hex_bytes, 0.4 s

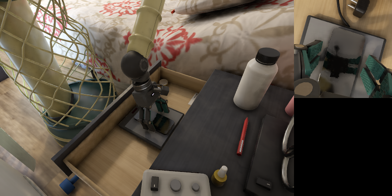R 4 524 420, 27 95 -18, -57 0 -82, 90. Camera 562, -4 70 71, 100 6 0

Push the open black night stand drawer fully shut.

8797F860983E7DD8A67EE
